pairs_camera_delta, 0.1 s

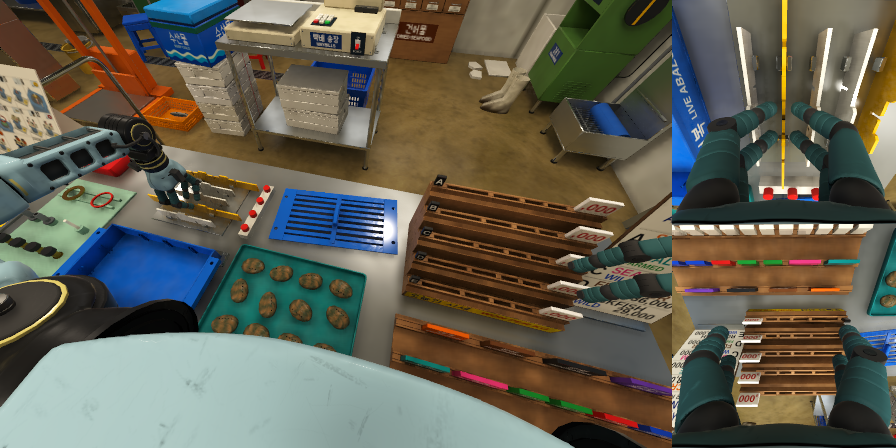R 360 78 253, 0 54 84, -97 -21 14, 112, tips 19 -66 131, 19 66 131, -19 66 131, -19 -66 131. L -431 -70 650, 0 54 84, 25 -81 52, 14, tips 19 15 131, 19 -15 131, -19 -15 131, -19 15 131. Base. Camera 569, 0 -54 -84

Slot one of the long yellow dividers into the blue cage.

R: position x=+0 y=+0 z=+0 rotation rx=+0.1 ry=+0.0 rz=+0.0 thumb thumb_x=+0 thumb_y=+0 thumb_z=+0 index index_x=+0 index_y=+0 index_z=+0 middle middle_x=+0 middle_y=+0 middle_z=+0 ring ring_x=+0 ring_y=+0 ring_z=+0 | L: position x=+0 y=+11 z=+16 rotation rx=+0.2 ry=+0.0 rz=+0.0 grip=-1 thumb thumb_x=+0 thumb_y=+0 thumb_z=+0 middle middle_x=+0 middle_y=+0 middle_z=+0 ring ring_x=+0 ring_y=+0 ring_z=+0 | base forward=+0 left=+0 turn_left=+0.0
